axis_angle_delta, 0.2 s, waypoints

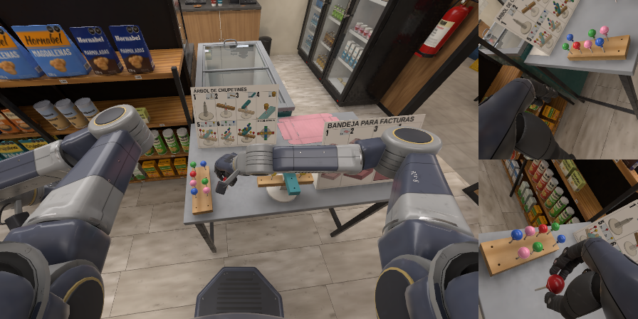R 429 43 993, 1 -1 -100, 70 71 0, 23, tips 15 27 124, 24 66 125, 6 66 125, -10 41 63, -21 39 57. L 335 438 1022, -1 0 -100, -84 55 0, 96, tips 15 12 123, 21 -106 124, 4 -106 125, -13 -107 122, -28 -104 102. Base. Head 0 52. Camera 109 1 1521, 61 0 -79, 0 -100 0

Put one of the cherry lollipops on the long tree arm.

right position: 1.6 -4.7 0.2; rotation: -0.10 0.01 -1.00 5.5; gripper: 0.8; thumb: 0.0 0.3 -0.1; index: 0.0 -0.1 0.0; middle: 0.0 -0.1 0.0; ring: 0.0 0.0 0.0; little: 0.0 0.0 0.0
left position: 0.0 0.0 0.0; thumb: 0.0 0.0 0.0
base: 0.0 0.0 0.0
